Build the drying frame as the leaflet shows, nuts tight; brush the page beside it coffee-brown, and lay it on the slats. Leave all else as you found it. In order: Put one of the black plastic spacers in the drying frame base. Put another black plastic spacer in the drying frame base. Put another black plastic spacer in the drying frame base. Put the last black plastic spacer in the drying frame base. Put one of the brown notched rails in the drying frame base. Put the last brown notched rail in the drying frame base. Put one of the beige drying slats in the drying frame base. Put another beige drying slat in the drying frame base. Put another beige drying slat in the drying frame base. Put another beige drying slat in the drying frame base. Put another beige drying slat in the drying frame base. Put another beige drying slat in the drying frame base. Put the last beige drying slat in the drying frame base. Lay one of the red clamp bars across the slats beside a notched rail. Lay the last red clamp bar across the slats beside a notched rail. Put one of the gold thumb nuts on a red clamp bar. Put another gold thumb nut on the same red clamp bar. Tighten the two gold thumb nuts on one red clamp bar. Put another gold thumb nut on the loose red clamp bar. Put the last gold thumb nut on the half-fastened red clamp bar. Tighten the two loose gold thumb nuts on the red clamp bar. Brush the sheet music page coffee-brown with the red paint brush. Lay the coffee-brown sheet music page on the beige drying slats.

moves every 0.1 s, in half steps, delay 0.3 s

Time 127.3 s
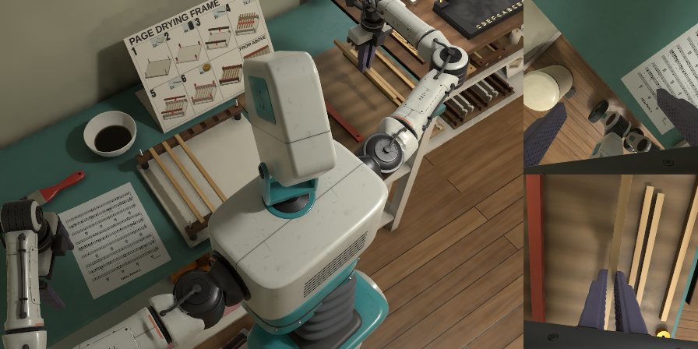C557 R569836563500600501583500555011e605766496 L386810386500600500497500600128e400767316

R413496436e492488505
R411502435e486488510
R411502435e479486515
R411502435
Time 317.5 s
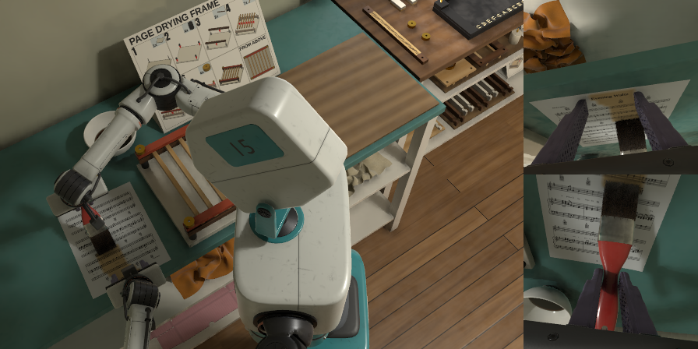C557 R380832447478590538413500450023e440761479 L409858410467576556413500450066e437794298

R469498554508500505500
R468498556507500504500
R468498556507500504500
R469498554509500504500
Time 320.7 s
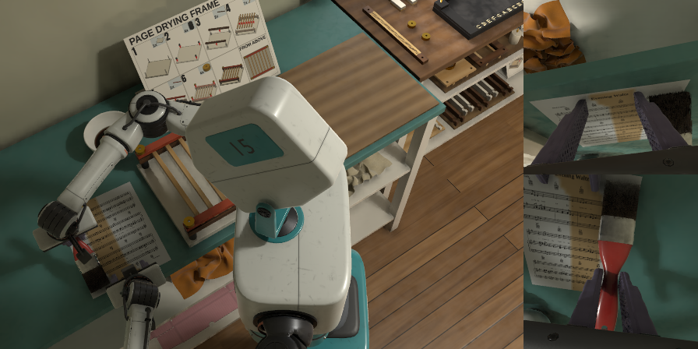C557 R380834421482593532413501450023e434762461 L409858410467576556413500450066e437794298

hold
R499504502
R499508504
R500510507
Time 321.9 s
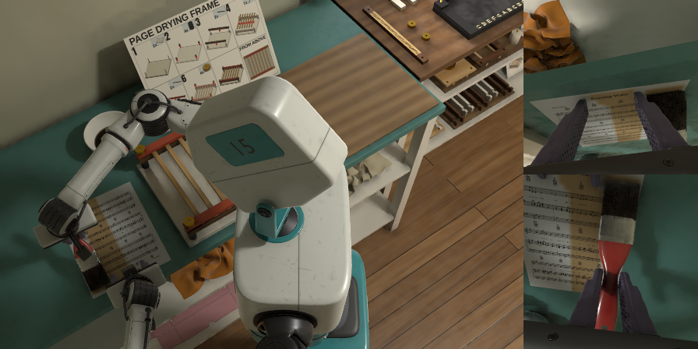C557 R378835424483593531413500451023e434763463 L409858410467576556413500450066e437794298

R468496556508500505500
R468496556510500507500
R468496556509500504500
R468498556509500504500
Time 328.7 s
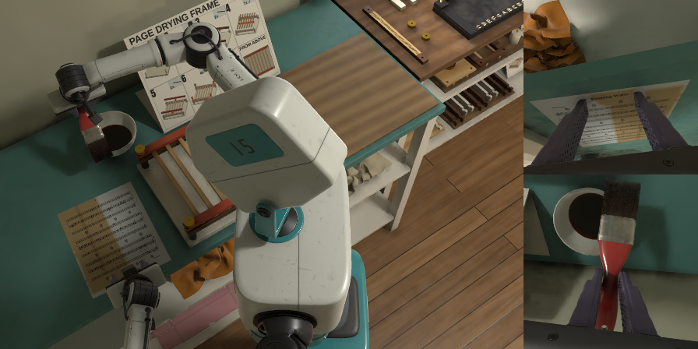C557 R376812502477589541413500451023e461754505 L409858410468576556413500450066e437794298

R535530406495500497500
R537532407495500497500
R538530408495500497500
R538530408493500496500
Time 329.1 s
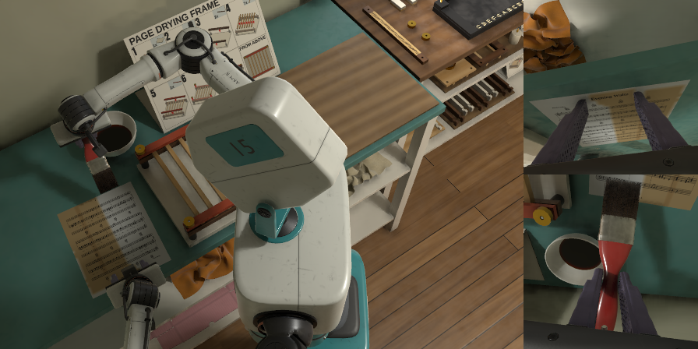C557 R382817480479590538413500451023e456754501 L409858410468576556413500450066e437794298

R538532405e471500467
R537534407495500497500
R538538413495500497500
R536544423495500497500
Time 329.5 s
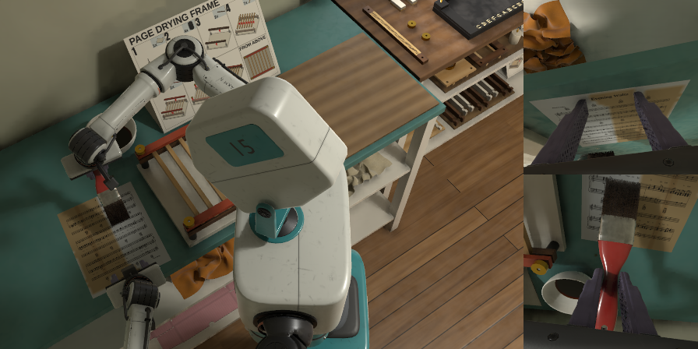C557 R391824460481592535413500451023e452755496 L409858410468576556413500450066e437794298

R525538443
R516528465497498498500
R507514486
R502506497
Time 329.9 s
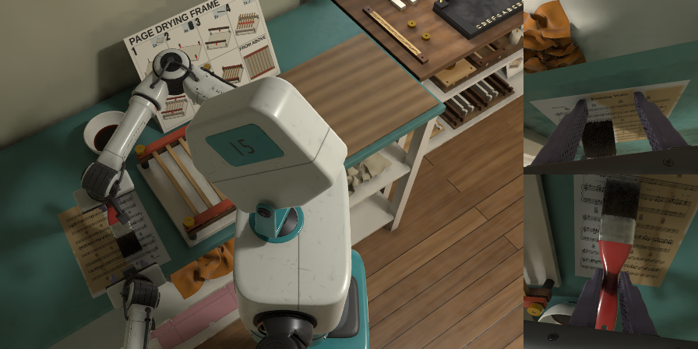C557 R399832442482593532413500451023e445757488 L409858410468576556413500450066e437794298

hold
hold
R499504502
R496508502
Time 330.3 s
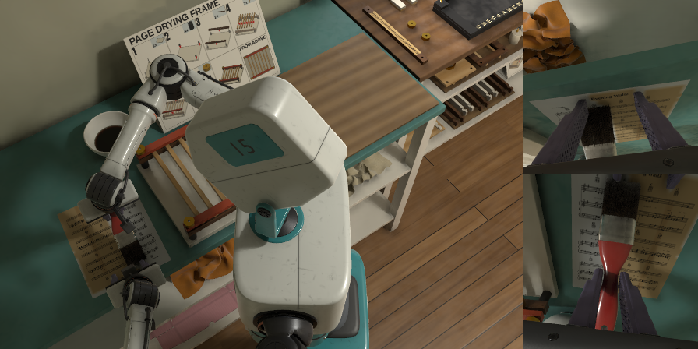C557 R400835439483593531413500450023e443759485 L409858410468576556413500450066e437794298

R496510502500502500500
R496510502
R497508505502500501500
R493506510
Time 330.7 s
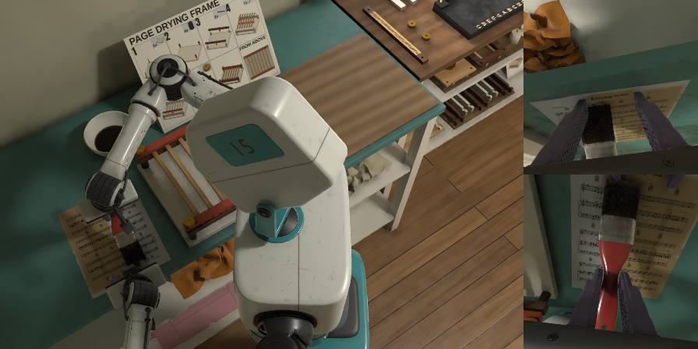C557 R400836440483594531413500450023e443760486 L409858410468576556413500450066e437794298

R489504521505500503500
R483502534507500504500
R475498546508500505500
R469498554508500505500
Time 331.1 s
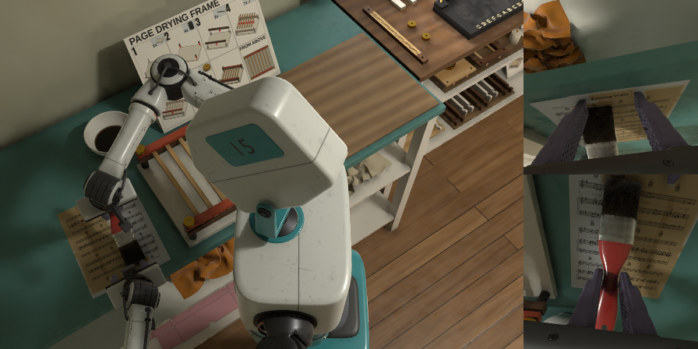C557 R399836441483594531413500451023e444760486 L409858410467576556413500450066e437794298

R468496556509500504500
R468494556511500505500
R468494556510500507500
R469496554508500505500
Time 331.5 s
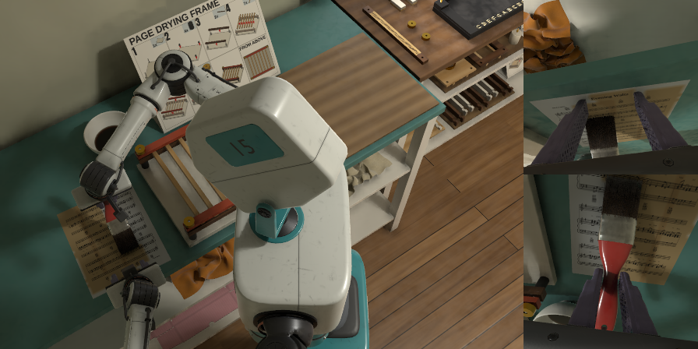C557 R394836450481592534413500451023e446760489 L409858410467576556413500450066e437794298

R470496557507500504500
R469494554508500505500
R469494554508500505500
R469496554509500504500
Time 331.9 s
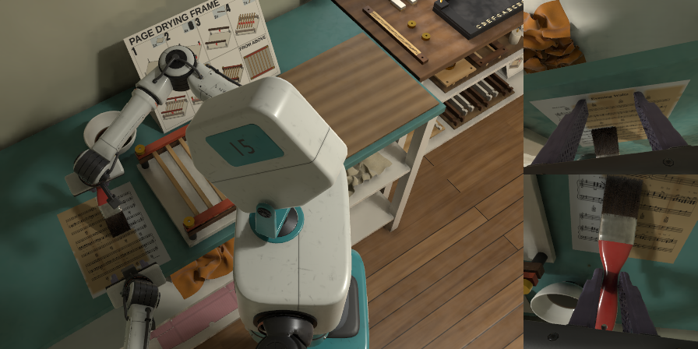C557 R387835462478589539413500451023e448760492 L409858410467576556413500450066e437794298

R469496554508500503500
R469496554508500505500
R472496554508500505500
R472496551508500505500
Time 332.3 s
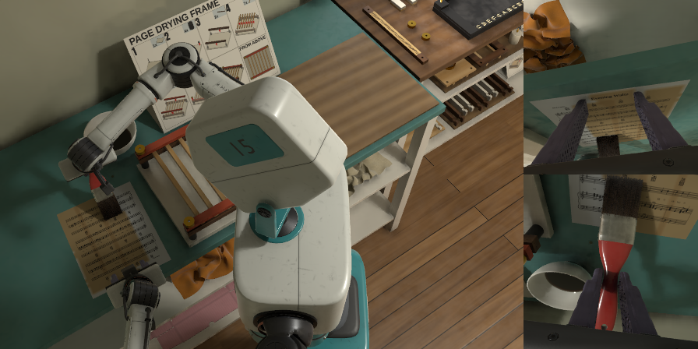C557 R381833474476587544413501451023e450760495 L409858410467576556413500450066e437794298

R474498543507500504500
R479498536507500504500
R485498526
R492500516503500502500
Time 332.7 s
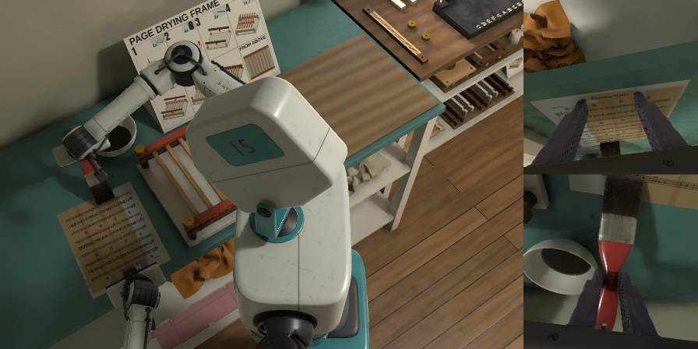C557 R374832485473584548413500451023e451760497 L409858410467576556413500450066e437794298

R496502507
R498500503
R499486502
R501472498e504478501
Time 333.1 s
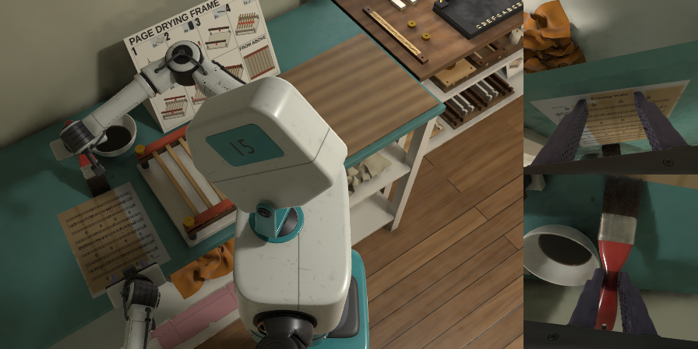C557 R372832489472582550413500451023e451760497 L409858410467576556413500450066e437794298

R515472481497500498500e504476501
R531482463493500496500e508484505
R548494445492500495500e509494508
R561504432490500493500
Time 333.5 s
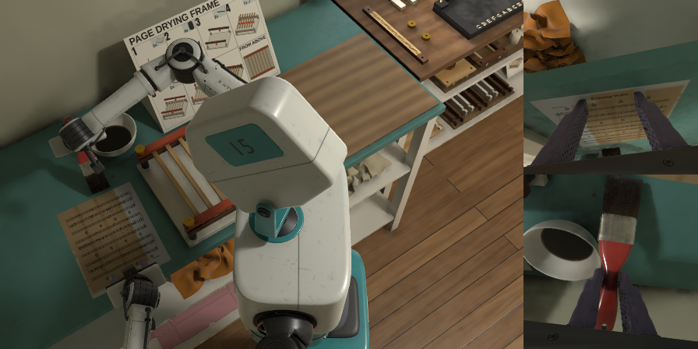C557 R372828489472582550413500451023e452758497 L409858410467576556413500450066e437794298

R565510426490500493500
R566510424490500493500
R566510424490500493500
R566510424490502493500
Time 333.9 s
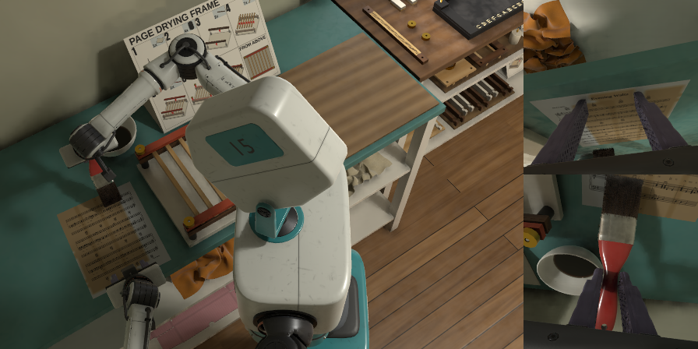C557 R384827477475586544413500451023e453756499 L409858410467576556413500450066e437794298

R569512423490502493500
R566512424490500493500
R562518426490500493500
R556526432490500493500e480502475
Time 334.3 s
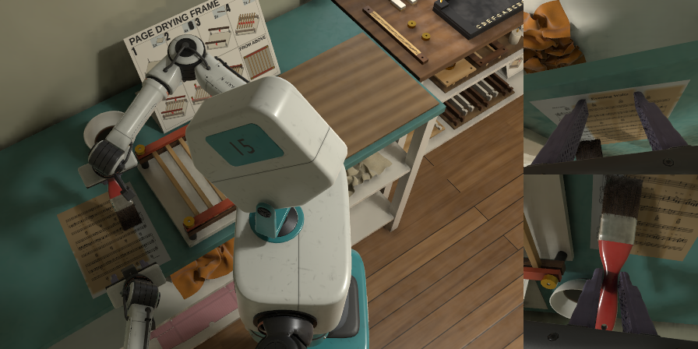C557 R398829460478590538413500451023e453756498 L409858410467576556413500450066e437794298

R539530447e481508478
R522526466497500498500e485512483
R510516485e493508493
hold
